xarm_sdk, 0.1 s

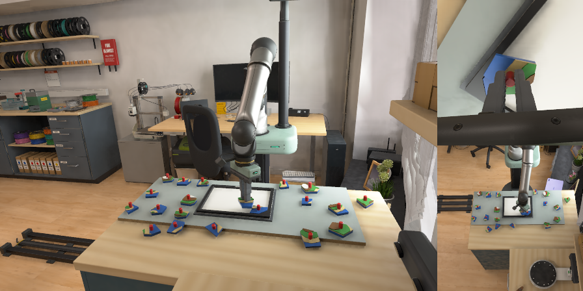R 601 38 78, 1 0 -100, -73 -68 0, 11. Base. Camera 1441 170 544, -92 -24 -31, -23 97 -6
arm.set_servo_cartesian([601.4, 37.9, 77.8, -179.9, -0.3, -47.0])
arm.set_gripper_position(82)
base.move(0.0, 0.0, 0.0)

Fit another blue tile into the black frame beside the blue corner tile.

arm.set_servo_cartesian([591.8, 32.6, 71.8, -180.1, -0.2, -53.3])
arm.set_gripper_position(4)
base.move(0.0, -0.1, 0.0)
